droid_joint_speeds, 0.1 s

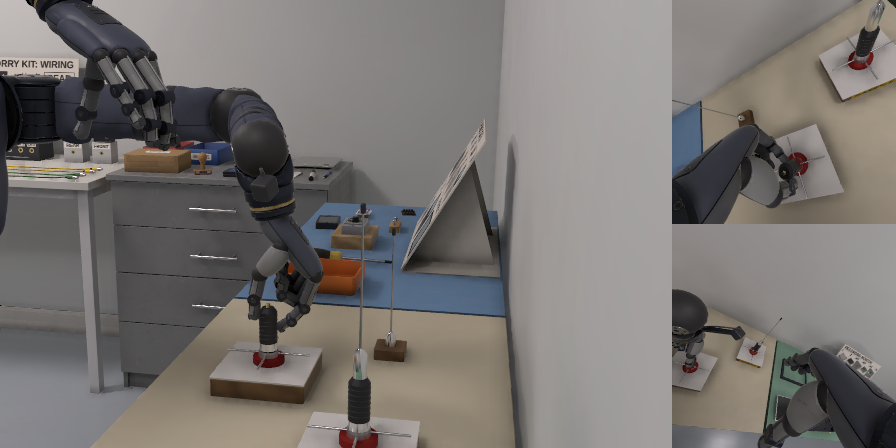R joints 112 28 -77 104 -101 98 -106, 509 -60 350, 0 0 -100, 100 0 0, 96, tips 15 -12 123, 21 106 124, 4 106 125, -13 107 122, -28 104 102. L joints 88 33 -91 89 77 -88 87, 565 141 90, -36 -22 -91, -77 -47 42, 13, tips 15 -27 124, 15 -65 125, 7 -44 70, -10 -40 62, -21 -39 56. Torso joints 681. Camera 1081 -710 450, -43 87 -23, 89 45 1

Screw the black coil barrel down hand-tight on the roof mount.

[0.02, -0.01, 0.01, -0.02, 0.02, 0.02, -0.01, 0.00, 0.000, 0.000, 0.000, 0.000, 0.000, 0.000, 0.000, 0.000, 0.000, 0.000, 0.000, 0.000, 0.000, 0.000, 0.000, -0.02, 0.00, 0.07, -0.10, 0.16, 0.36, -2.19, 1.00, -0.001, -0.018, -0.009, -0.001, 0.022, -0.010, 0.001, -0.001, -0.016, 0.001, 0.001, -0.014, 0.000, 0.000, 0.000, -0.012]
